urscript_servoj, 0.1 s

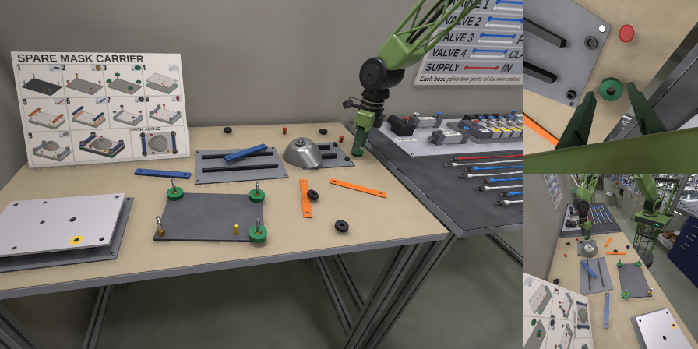R joints 18 44 104 0 31 -23, 817 -243 21, 0 0 -100, 8 -100 0, 52. Torso joints 641. Base. Camera 577 558 446, 51 -64 -58, -75 -65 6
servoj([0.3114, 0.7752, 1.8203, 0.0017, 0.5443, -0.3938])
rq_move(129)
set_torso([0.641])
set_base([0.000, 0.000, 0.0000])

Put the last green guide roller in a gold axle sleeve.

servoj([0.3113, 0.7908, 1.8264, 0.0018, 0.5212, -0.3933])
set_base([0.000, 0.000, 0.0001])
